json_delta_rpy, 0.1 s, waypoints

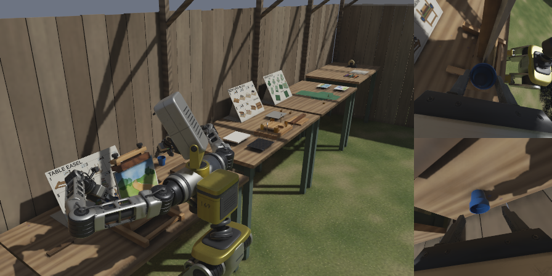R 674 -442 93, 58 -17 -80, 28 96 1, 82. L 355 227 208, -16 -64 -75, -98 0 21, 55. Base. Camera -760 1025 1036, 55 -75 -38, -81 -59 0

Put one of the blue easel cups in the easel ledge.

{"right": {"position": {"x": -0.1, "y": 0.2, "z": 0.4}}, "left": {"position": {"x": -3.6, "y": -0.4, "z": -9.6}, "rotation": {"roll": 0.0, "pitch": -2.1, "yaw": -0.1}, "grip": 0.41}, "base": {"forward": -0.6, "left": 0.0, "turn_left": 0.0}}
